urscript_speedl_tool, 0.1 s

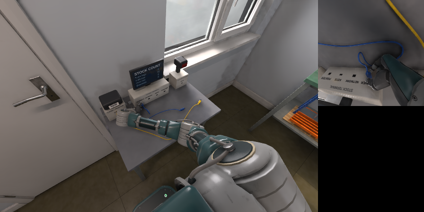R -117 633 504, 26 8 96, -11 99 -6, 6, tips 15 31 124, 16 60 125, 6 45 64, -10 42 57, -22 41 52. Base. Head -33 52. Camera 673, 0 79 61, 100 0 0

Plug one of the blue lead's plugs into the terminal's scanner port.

speedl(in_tool([0.000, 0.000, 0.000, 0.00, 0.00, 0.00]), a=5)
rq_move(226)
set_thumb([-0.001, 0.010, 0.000])
set_index([-0.003, -0.009, 0.001])
set_middle([0.000, -0.005, 0.017])
set_ring([0.000, -0.019, 0.011])
set_little([0.004, -0.013, 0.021])
set_base([0.000, 0.000, 0.00])
set_head([0.00, 0.00])
